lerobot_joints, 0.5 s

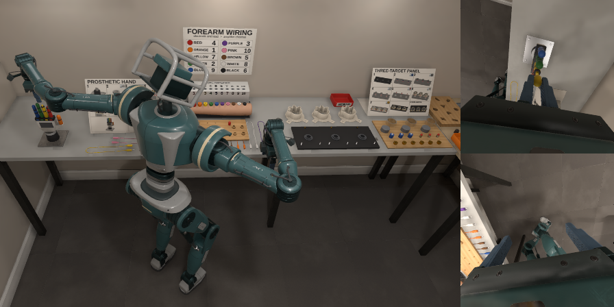R joints 92 91 -84 136 -85 95 -90, 290 -343 1023, 0 0 -100, -71 -70 0, 110. L joints 83 137 -77 60 -89 99 -126, -111 748 1071, 0 0 -100, 76 65 0, 15. Torso joints 425. Base. Camera -708 -774 2120, 60 38 -71, 59 -81 6
{"right_j1.pos": 91.5, "right_j2.pos": 91.1, "right_j3.pos": -84.2, "right_j4.pos": 135.6, "right_j5.pos": -84.9, "right_j6.pos": 95.2, "right_j7.pos": -89.8, "right_grip.pos": 100, "left_j1.pos": 82.6, "left_j2.pos": 136.9, "left_j3.pos": -77.5, "left_j4.pos": 59.8, "left_j5.pos": -89.1, "left_j6.pos": 99.1, "left_j7.pos": -125.6, "left_grip.pos": 14, "t1.pos": 424.7, "forward.pos": 0.0, "left.pos": 0.0, "turn_left.pos": 0.0}

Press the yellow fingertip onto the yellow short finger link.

{"right_j1.pos": 91.5, "right_j2.pos": 91.1, "right_j3.pos": -84.2, "right_j4.pos": 135.6, "right_j5.pos": -84.9, "right_j6.pos": 95.2, "right_j7.pos": -89.8, "right_grip.pos": 100, "left_j1.pos": 84.1, "left_j2.pos": 137.3, "left_j3.pos": -79.5, "left_j4.pos": 60.9, "left_j5.pos": -89.4, "left_j6.pos": 97.7, "left_j7.pos": -125.2, "left_grip.pos": 0, "t1.pos": 424.7, "forward.pos": 0.1, "left.pos": -0.1, "turn_left.pos": 0.0}
